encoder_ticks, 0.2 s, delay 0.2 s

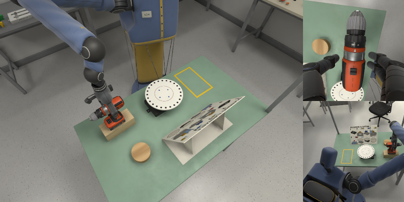R joints 132 45 -133 101 -74 25 -65, 769 -402 1094, 0 0 -100, -92 -39 0, 83, tips 0 -53 176, 15 52 178, -15 52 178. Torso joints 680. Base. Camera 1276 -276 1853, -54 11 -83, 24 97 -3
3544,2565,531,3193,1209,2329,1306,83,0,-53,176,15,52,178,-15,52,178,680,0,0,2048

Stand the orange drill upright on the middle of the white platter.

3544,2565,531,3194,1209,2329,1306,68,0,-45,176,15,44,178,-15,44,178,680,0,0,2048
